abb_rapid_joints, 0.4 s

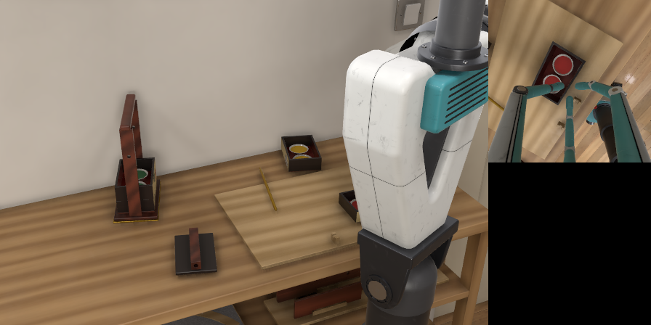R joints 8 96 -41 133 -119 59 75, 270 -372 77, 14 -6 -99, -89 42 -15, 25, tips 0 -19 200, 16 10 200, -16 9 200. Torso joints 500. Base. Camera -393 725 878, 61 -61 -50, -71 -70 -1
MoveAbsJ [7.7,96.5,-41.1,133.0,-119.3,58.9,75.4], vmax, fine, tool0;
g_MoveTo 25.1;
Set_thumb [0.0,-19.4,199.9];
Set_index [16.1,9.9,199.5];
Set_middle [-16.1,9.3,199.7];
Set_torso [500.3];
Set_base [0.0,0.0,0.0];

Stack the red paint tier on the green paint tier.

MoveAbsJ [6.9,94.9,-41.8,132.0,-121.2,58.8,75.6], vmax, fine, tool0;
g_MoveTo 25.0;
Set_thumb [0.0,-19.7,200.0];
Set_index [16.2,9.8,199.5];
Set_middle [-16.4,9.4,199.8];
